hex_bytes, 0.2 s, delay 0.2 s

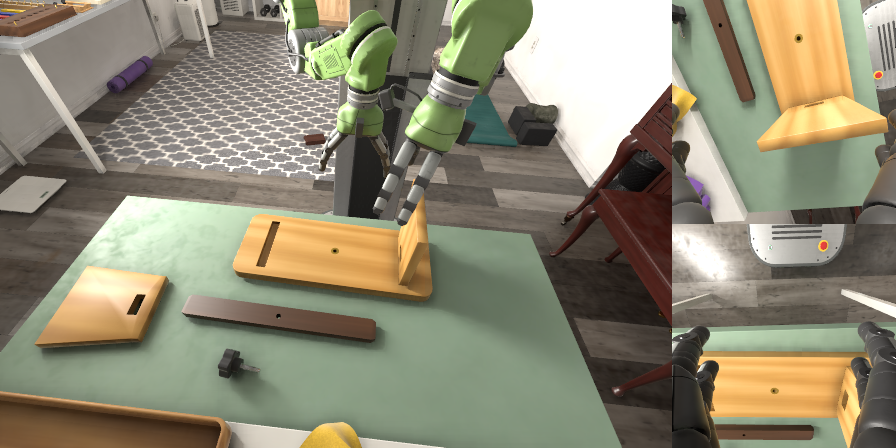R 61 433 577, -1 100 0, 99 1 -10, 126, tips 18 -74 147, 18 74 147, -18 74 147, -18 -74 147. L 126 335 382, -20 97 -13, 42 21 88, 126, tips 18 93 134, 18 -93 134, -18 -93 134, -18 93 134. Base. Camera 572, 3 74 67, 100 -4 0

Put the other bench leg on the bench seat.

8017F780080080080000080080080080080080080080080080080080080E7FA80A8017EC8030008008008008008008008008008008008008007F05898C9
